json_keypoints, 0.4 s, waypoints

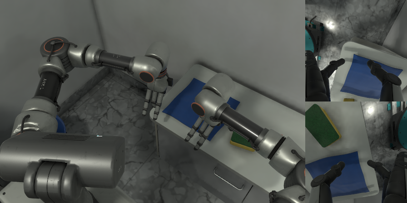R 559 -18 81, 2 -1 -100, -98 19 -2, 56, tips 0 -38 145, 23 100 132, 0 36 147, -23 100 132. L 555 218 85, 1 0 -100, 96 27 1, 55, tips 0 37 145, 23 -101 131, 0 -36 146, -23 -101 131. Base. Camera 32 -229 973, 44 41 -80, 63 -77 -5
{"right": {"points": [556.5, -17.3, 200.5, 596.1, -25.3, 81.3, 521.6, -10.7, 79.8], "thumb": [0.0, -37.7, 145.2], "index": [23.0, 99.7, 131.7], "middle": [0.0, 35.9, 146.6], "ring": [-23.0, 99.7, 131.7]}, "left": {"points": [553.5, 218.0, 205.3, 591.0, 228.4, 85.7, 518.3, 208.2, 84.9], "thumb": [0.0, 37.2, 145.1], "index": [23.0, -100.9, 130.8], "middle": [0.0, -36.0, 146.4], "ring": [-23.0, -100.9, 130.8]}, "base": [0.0, 0.0, 0.000]}

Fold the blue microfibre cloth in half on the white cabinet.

{"right": {"points": [556.1, -19.0, 184.6, 596.2, -19.8, 65.3, 520.6, -18.8, 63.8], "thumb": [0.0, -37.5, 145.2], "index": [23.0, 103.6, 128.1], "middle": [0.0, 36.3, 146.6], "ring": [-23.0, 103.6, 128.1]}, "left": {"points": [554.8, 213.4, 184.5, 594.4, 213.5, 65.1, 518.8, 212.7, 64.0], "thumb": [0.0, 37.2, 145.2], "index": [23.0, -102.6, 129.2], "middle": [0.0, -36.4, 146.5], "ring": [-23.0, -102.6, 129.2]}, "base": [0.0, 0.1, 0.000]}
